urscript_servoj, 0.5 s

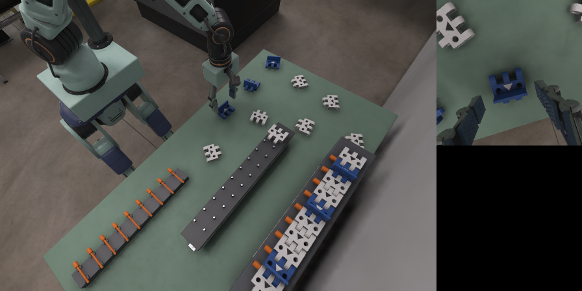R joints -20 34 23 114 -22 36 61, 379 275 68, 0 0 -100, -7 -100 0, 76. Torso joints 380. Base. Camera 744 -93 708, -36 30 -88, 75 66 -8
servoj([-0.3448, 0.6013, 0.3933, 1.9870, -0.3811, 0.6267, 1.0587])
rq_move(114)
set_torso([0.380])
set_base([0.000, 0.000, 0.0000])

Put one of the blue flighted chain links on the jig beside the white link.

servoj([-0.3525, 0.6222, 0.3834, 1.9834, -0.3902, 0.6110, 1.0614])
set_base([0.000, 0.000, 0.0004])
